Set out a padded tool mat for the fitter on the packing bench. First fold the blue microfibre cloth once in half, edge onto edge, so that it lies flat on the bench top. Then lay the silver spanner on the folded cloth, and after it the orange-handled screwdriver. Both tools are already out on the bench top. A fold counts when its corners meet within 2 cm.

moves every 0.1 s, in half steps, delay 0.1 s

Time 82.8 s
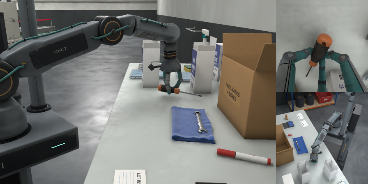C517 R539576530510599507541489591021t500465647i509506643m492505643e469507478

R498442464500516500500
R503462446499528502500
R506480431499538502500
R507494422498544503500
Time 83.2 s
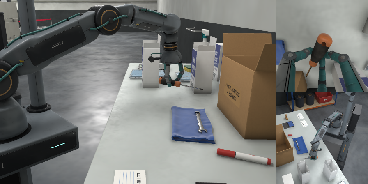C517 R539569524510599506551490585021t500465647i509506643m492505643e468500475

R507498420498544503500
R508500418498544503500
R508500418498544503500
R506500417499546504500
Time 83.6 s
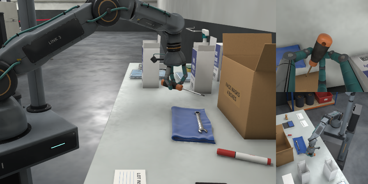C517 R541569508509600502574492566021t500465647i509506643m492505643e469491467

R508500418498546506500
R508500418497546505500
R508500418497546505500
R507500420498544503500
